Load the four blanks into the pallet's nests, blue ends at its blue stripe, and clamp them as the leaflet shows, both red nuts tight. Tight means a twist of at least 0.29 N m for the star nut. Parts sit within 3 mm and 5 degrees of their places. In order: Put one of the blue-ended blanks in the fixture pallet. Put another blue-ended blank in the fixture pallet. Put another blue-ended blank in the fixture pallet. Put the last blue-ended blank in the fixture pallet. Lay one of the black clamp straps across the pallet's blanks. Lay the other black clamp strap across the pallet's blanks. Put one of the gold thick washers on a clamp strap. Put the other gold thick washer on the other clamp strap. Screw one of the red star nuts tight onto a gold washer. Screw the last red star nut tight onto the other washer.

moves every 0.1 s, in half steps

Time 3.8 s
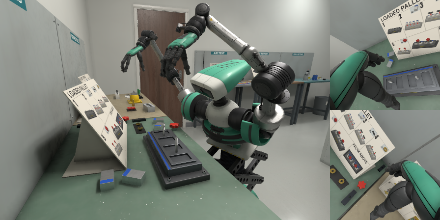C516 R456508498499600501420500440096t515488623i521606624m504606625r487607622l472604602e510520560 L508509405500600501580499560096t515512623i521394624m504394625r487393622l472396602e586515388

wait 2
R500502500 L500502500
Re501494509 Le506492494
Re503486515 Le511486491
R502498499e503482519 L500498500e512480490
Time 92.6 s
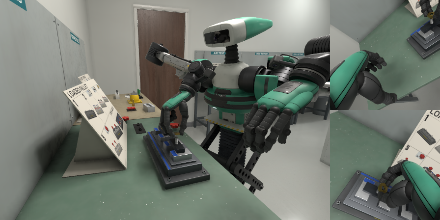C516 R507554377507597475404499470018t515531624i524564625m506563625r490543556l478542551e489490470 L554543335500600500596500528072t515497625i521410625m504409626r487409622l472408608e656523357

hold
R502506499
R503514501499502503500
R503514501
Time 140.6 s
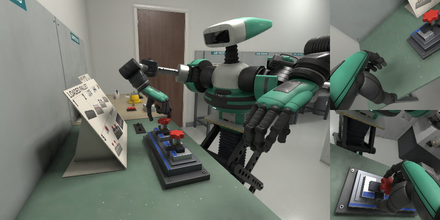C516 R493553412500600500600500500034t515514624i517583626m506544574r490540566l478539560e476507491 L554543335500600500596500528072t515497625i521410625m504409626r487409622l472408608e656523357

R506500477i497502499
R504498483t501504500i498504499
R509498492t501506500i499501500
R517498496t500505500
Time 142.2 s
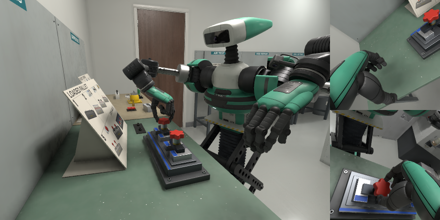C516 R497554409500600500600500500018t514524624i515570625m507544571r490540563l479539557e477507488 L554543335500600501596500528072t515497625i521410625m504409626r487409622l472408608e656523357

Rt503527492i504473491m500500497r500500497
Rt504530490i505470489m500500497r500500497l500500498
Rt504531489i505469489m500500497r500500497l500500498
Rt503524493i503476492m500500497l500500498
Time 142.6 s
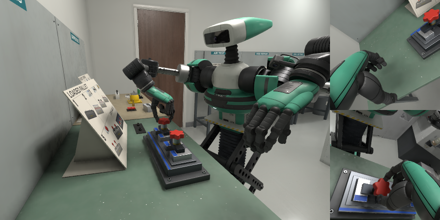C516 R497554409500600500600500499017t515525624i517570625m507544567r490540560l479539554e477507488 L554543335500600501596500528072t515497625i521410625m504409626r487409622l472408608e656523357

R501500502500504500500t503526492i502474491m500500497r500501497l500501498
R499500503500526500500t503524493i501475492m500500497e496492527
R498500501500554500500t503519495i501481495l500501499
R498500501500578500500t504522494i502478494m500501498r500501499l500501499
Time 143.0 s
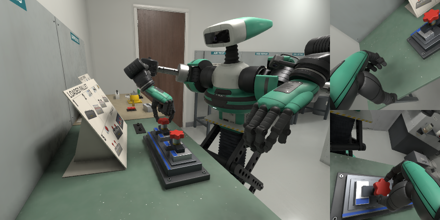C516 R497554409499600500597501474018t514524624i515571625m507544563r490541557l479540552e476506493 L555543335500600501596500528072t515497625i521410625m504409626r487409622l472408608e656523357

R497500499498592501500t504524493i504476493e495480584
R497500499497596499500t504526492i504474491r499501499l500501499
R498500501497598499500t504526491i504472490r499501499l500501499e510464574
R498500501500598500500
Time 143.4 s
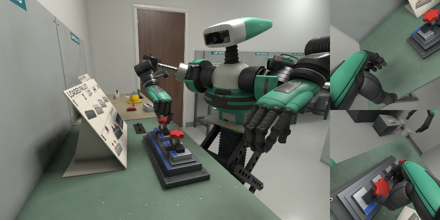C516 R497554409499600500559500419018t514525624i516571625m507545562r490542556l478542551e476501509 L555543335500600501596500528072t515497625i521410625m504409626r487409622l472408608e656523357

R497500499500596500500t504527491i503473491r500502499
R497500499497584499500t505528490i503472490e526438529
R496500501498570501500t506529490
R496500501500562500500t508531490i502470490
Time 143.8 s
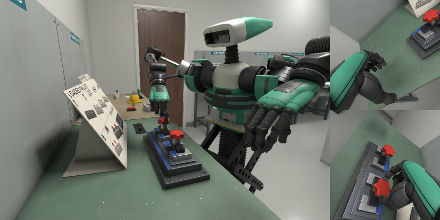C516 R497554409499600499507499400017t510525623i518570625m507545562r490543556l478542551e481489515 L555543335500600501596500528072t515497625i521410625m504409626r487409622l472408608e656523357

R494500499500558500500t510530490i501470489
R493500500499546503500t511531489
R491500501499532503500t512530490i505472491e507486493
R489500502501524502500t513528492i504475493e499500496
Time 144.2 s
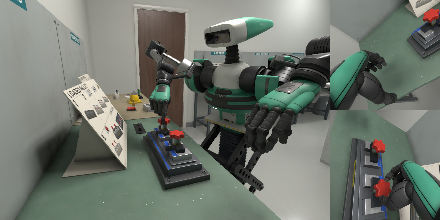C516 R498554409499600499480498402018t509525624i516570625m507545562r490543556l478542551e484482513 L555543335500600501596500528072t515497625i521410625m504409626r487409622l472408608e656523357

R497500502500500500500t513526493i503477494e500500500
Rt513526493i501476493
hold
Rt514526492
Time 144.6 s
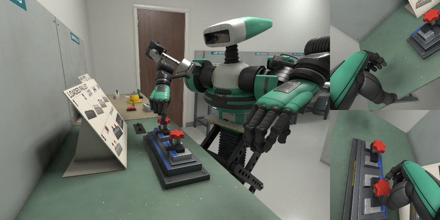C516 R498553409499600498483498401018t510525624i515571626m507545562r490543556l478542551e484482514 L554543335500600501596500528072t515497625i521410625m504409626r487409622l472408608e656523357

R497502499
Ri503477493
Rt507513498i501489498
Rt499500500i499500500
Rt499499500i499501500
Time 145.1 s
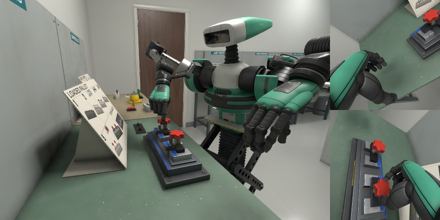C516 R498553409499600498483498401019t510524624i517571626m507545562r490543556l478542551e484482514 L554543335500600500596500528072t515497625i521410625m504409626r487409622l472408608e656523357

Rt500499500i499502500
Rt501498500i499503500
Rt501497500i499504500
Rt504494500i499506500m500499505r500499502l500499501
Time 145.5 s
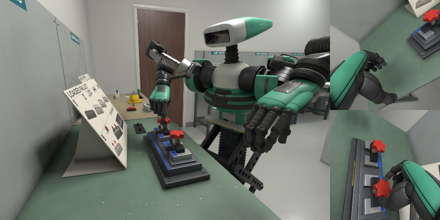C516 R498554409499600499482498402025t509520624i516575626m507545562r490543556l478542551e484482513 L555543335500600501596500528072t515497625i521410625m504409626r487409622l472408608e656523357

Rt506494500i499505499m500498507r500498506l501498505
Rt505497500m500498508r500498504l500498504
Ri500500499m500500506r500498507l501499506
R501484502t501497500i500502500m500501505
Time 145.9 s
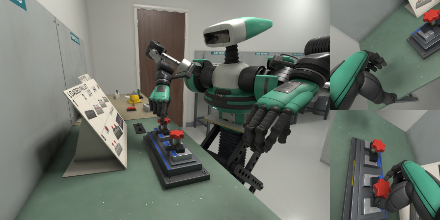C516 R497554409499600499482499402029t515516624i515578625m507543572r490540562l478539556e484482513 L554543335500600501596500528072t515497625i521410625m504409626r487409622l472408608e656523357

R501460502r500499505l501500504
R502434506r500500502
R500414514e515486531
R499406532e518488546
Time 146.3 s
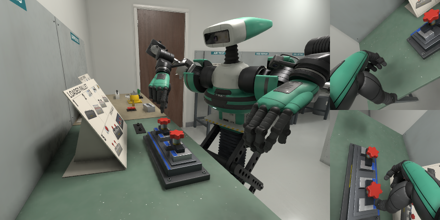C516 R497539411499600498482498402034t515513624i515580625m507544574r490540566l479539559e486481518 L554543335500600501596500528072t515497625i521410625m504409626r487409622l472408608e656523357

R500408548e515502560
R499420558e506522561
R497438562e502530558
R497462554e506524549
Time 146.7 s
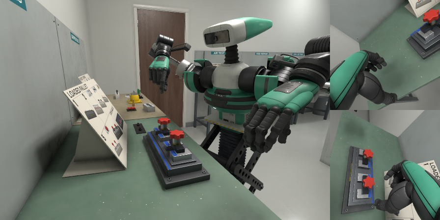C516 R497524423499600498482498402034t515513624i515580625m507544574r490540566l479539559e488484530 L554542335500600501596500528072t515497625i521410625m504409626r487409622l472408608e656523357

R500486540
R501500523
hold
hold
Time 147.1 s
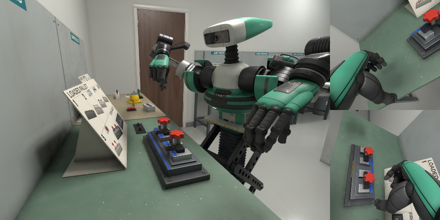C516 R497524427499600498482498402034t515513624i515580625m507544574r490540566l479539559e488486535 L554543335500600501596500528072t515497625i521410625m504409626r487409622l472408608e656523357

hold
hold
hold
hold
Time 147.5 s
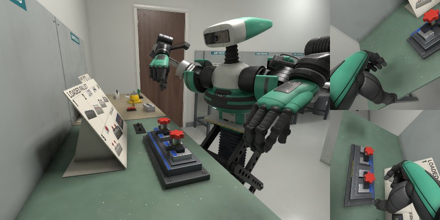C516 R497524427499600499482498402034t515513624i515580625m507544574r490540566l479539559e488486535 L554543335500600501596500528072t515497625i521410625m504409626r487409622l472408608e656523357

hold
R500500500
hold
hold
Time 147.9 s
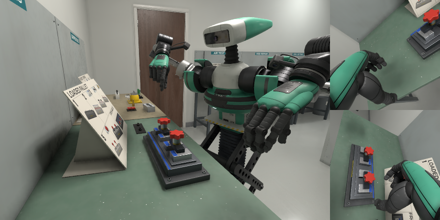C516 R497524427499600499482499402034t515513624i515580625m507544574r490540566l479539559e488486535 L554543335500600501596500528072t515497625i521410625m504409626r487409622l472408608e656523357

done
